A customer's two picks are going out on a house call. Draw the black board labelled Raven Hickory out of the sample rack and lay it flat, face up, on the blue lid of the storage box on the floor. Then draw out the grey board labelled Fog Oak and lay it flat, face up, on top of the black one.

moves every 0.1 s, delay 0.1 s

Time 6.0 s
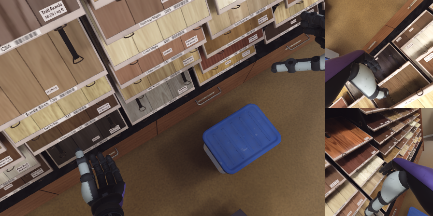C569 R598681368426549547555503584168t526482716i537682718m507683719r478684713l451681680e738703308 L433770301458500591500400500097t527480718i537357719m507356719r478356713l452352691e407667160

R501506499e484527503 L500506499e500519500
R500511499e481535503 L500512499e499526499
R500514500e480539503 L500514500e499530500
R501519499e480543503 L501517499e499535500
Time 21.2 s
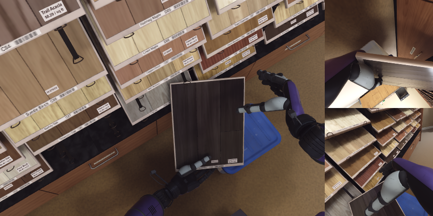C569 R596777372430559540555508583168t526482716i537682718m507683719r478684713l451681680e715813309 L564899329575460553472409470018t518429715i536387716m507381724r479366713l452357691e452811208

hold
hold
R502501502499500501500t500504501i500496501m500496500r500496500l500497502 L500494502498503496500
R505505505497499501500t500509501i500491501m500491500r500491500l500494504
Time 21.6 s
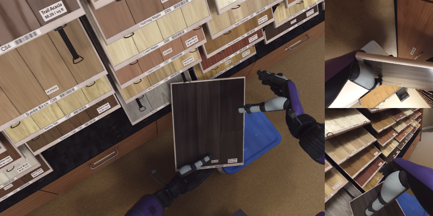C569 R596777372430559540555509583168t526483717i537681719m507682719r478683713l451680681e716813309 L564899329575460553472408471018t518428715i536387716m507381724r479365713l452357691e451810208

R508511510495498502500t500512501i500487501m500488500r500488500l500492504
R512515513493497504500t500509500i500489500m500488500r500488500l501492504
R517523516490496506500t500512500i500489500m500488500r500488500l501489505
R521530517489496508500t500512500i500490500m500488500r500488500l500493503
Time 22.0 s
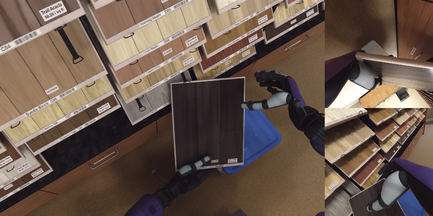C569 R600785377425560528549523584141t527498718i537664720m507666719r478666713l452667687e723816301 L564899329575460553472408471018t518428715i536387716m507381724r479365713l452357691e451810208

R524534515490497508500t500513500i500490500m500488500r500488500l500490504
R525536511491498508500t500502500i500501500m500499500r500495500l500496502
R526538506491499508500t500510501i500496500m500498500r500495500l500496502
R527541503492499509500t500504500m500495500r500495500l500496501
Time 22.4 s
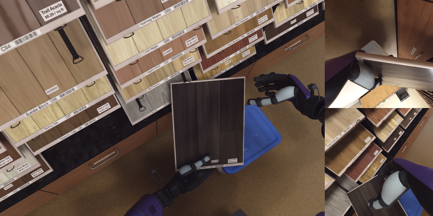C569 R610800381415552511537543582123t527509718i537658720m507658719r478655713l452658691e730826283 L564899329575460554472408471018t518429715i536387716m507381724r479365713l452357691e451810208

R527544500492499509500t500510500i500490500m500488500r500488500l500488501
R527545498492499509500t500509500i500490500m500488500r500488500l500488500
R525546497493500509500t499510500i500490500m500488500r500495500
R522547496493500509500t499502500i500496500m500495500r500496500
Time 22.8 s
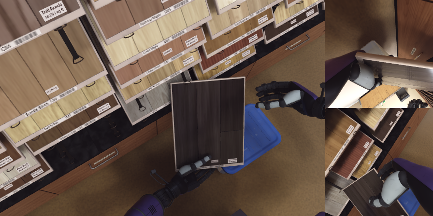C569 R620819381407538500524558577096t527521718i537644720m507643719r478643713l452644691e732836262 L564899329575460554472408471018t518429715i536387716m507381724r479365713l452357691e451810208

R519549494493500510500t500502500i500495500m500496500
R516551493493500510500t500500499i500499500m500499500
R514552492493499510500t501507499i500496499m500497499
R511552493493499510500t500502500i500498500m500499500
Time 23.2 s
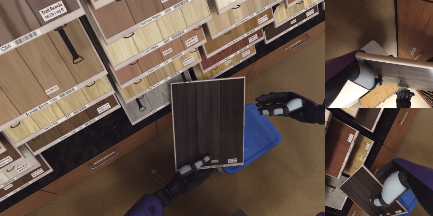C569 R627841378402520493509570571090t526524717i537640719m507639719r478640713l452644691e728844246 L564899329575461554472408471018t518429715i536387716m507381724r479365713l452357691e451810208

R509552492493500509500t500505500i500496500m500498500
R507550491494500508500t500499500i501500500m500501500
R505544491495500507500i500501500m500501500
R502536493495500505500
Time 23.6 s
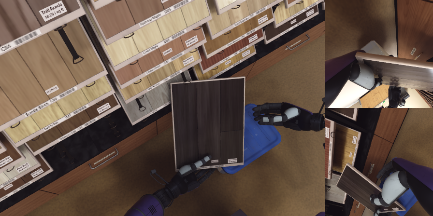C569 R630862374401503489495576565087t526526717i537639719m507639719r478640713l452644691e721849238 L564899329575461554472408471018t518429715i536387716m507381724r479365713l452357691e451810208

R500525495496500503500
R500515496498500501500
R500508497
R500502498499501498500
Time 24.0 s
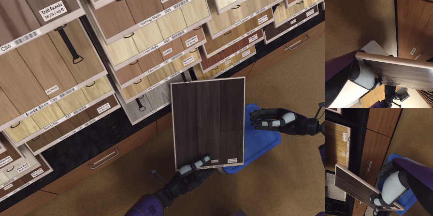C569 R630870373401497488490578562088t526525717i537639720m507639719r478640713l452644691e718851236 L564899329575460554472408471018t518428715i536387716m507381724r479365713l452357691e451810208

hold
hold
hold
hold
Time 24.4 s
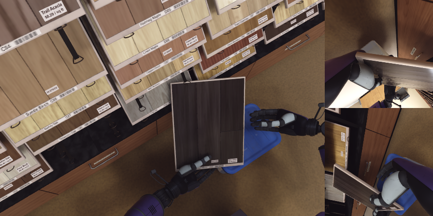C569 R630870372401498489491578562088t526525717i537639720m507639719r478640713l452644691e719851236 L564899329575460554472408471018t518428715i536387716m507381724r479365713l452357691e451810208

Lt512476492r499504500
R501498500
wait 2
R499498499i500499500m500499500r500499500l500499500
R496498499
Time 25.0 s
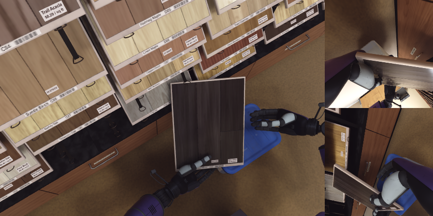C569 R631870373401498489491578562088t526525717i537639720m507639719r478640713l452644691e719851236 L564899329575460553472408471018t518428715i536387716m507380725r479364713l452357691e451810208

R490499499m499500500r500499500l500499500
R481500498500499501500i500499500m500499500
R473499497m500500501r500499500l500499500
R469499497500499501500t500504500i500498500m500499500l500499500e480508506
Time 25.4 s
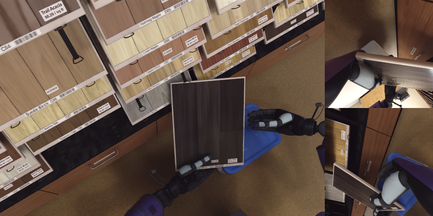C569 R624870372401497488490578561087t527525717i537638720m507638719r478639713l452643691e716852237 L564899329575460553472408471018t518428715i536387716m507380725r479364713l452357691e451810208

R468499496500500501500t500503500i500496500m500497500r500497500l500496500e479508505
R469499496500500501500t500504501i500495500m500494500r500495500l500495500
R471499496500499502500t500502500i500498500m500499500r500493500l500494500
R474499496t500513499i500494499m500497499r500494500l500495500
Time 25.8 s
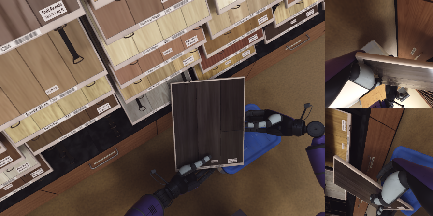C569 R610870371401495486488578561079t527529718i536634720m507634719r478635713l452638691e708855238 L564899329575460553472408471018t518428715i536387716m507380725r479364713l452357691e451810208

R475499497500499501500t499506500i500494500m500494500r500495500l500494500
R476499498500499502500m500489500r500495500l500494500
R478500498500499502500t500505500i500493500m500489500r500495500l500495500
R481500498500499501500t500504500i500495500m500495500r500495500l500495500
